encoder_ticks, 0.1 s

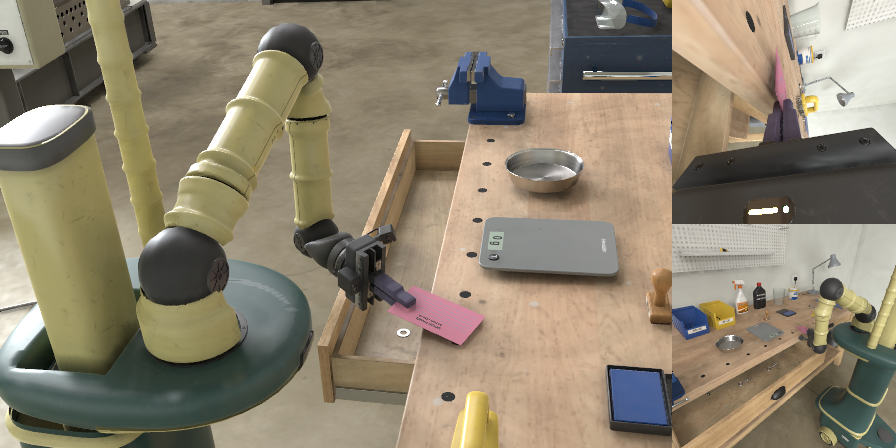R joints -79 58 -4 132 -67 75 97, 319 191 178, 79 -60 -14, 11 -8 99, 1. Torso joints 655. Camera 505 -807 894, -24 84 -49, 97 23 -8
1147,2702,2002,3546,1285,2907,3153,1,655

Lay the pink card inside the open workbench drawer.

1143,2646,2013,3541,1328,2931,3097,0,655
